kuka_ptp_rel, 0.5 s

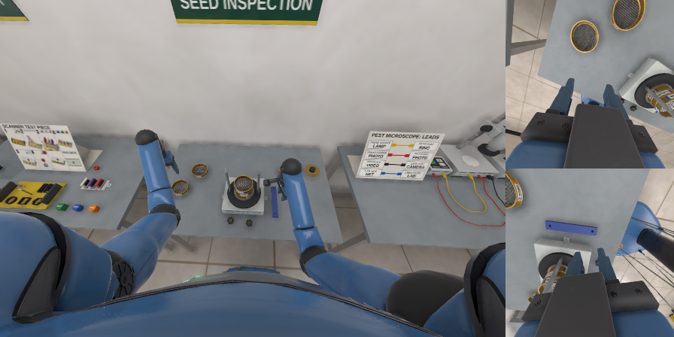R joints -14 12 101 0 -112 83, 485 -117 985, 0 0 -100, -93 -36 0, 30. L joints 26 30 82 0 -112 -7, 549 441 1038, 0 0 -100, 33 -94 0, 57. Torso joints 806. Base. Camera 101 4 1722, 59 4 -81, 6 -100 0

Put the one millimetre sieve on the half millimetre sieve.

R: PTP_REL {A1 7.47, A2 12.27, A3 -10.67, A4 0.02, A5 -1.60, A6 -3.53}
L: PTP_REL {A1 2.80, A2 4.49, A3 -3.82, A4 0.18, A5 -0.63, A6 4.94}
L: GRIP(48.1)
